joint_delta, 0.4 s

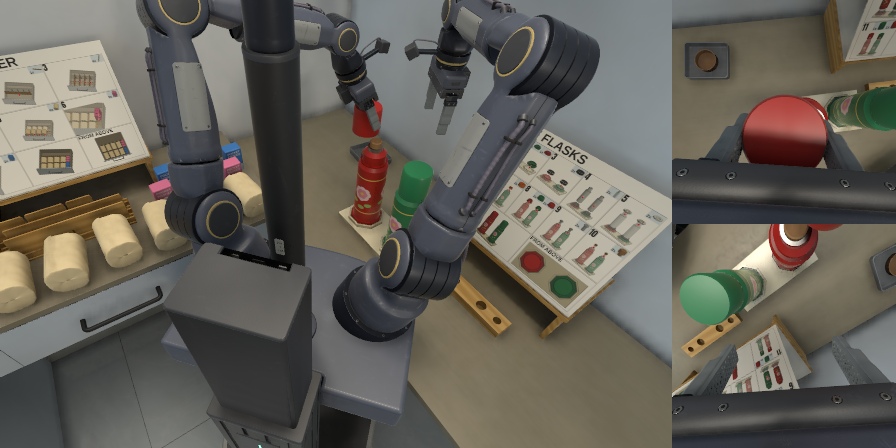R joints -17 19 -2 82 -18 84 88, 463 -186 375, 0 1 -100, 94 33 0, 100. L joints -19 26 18 94 -21 50 -9, 473 -28 337, 26 -33 -91, -79 -61 0, 70. Torso joints 568. Base. Camera -345 -141 819, 67 15 -73, 26 -96 4

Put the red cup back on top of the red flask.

R512495494488499511478500 L425508481517467483625494 B500500500
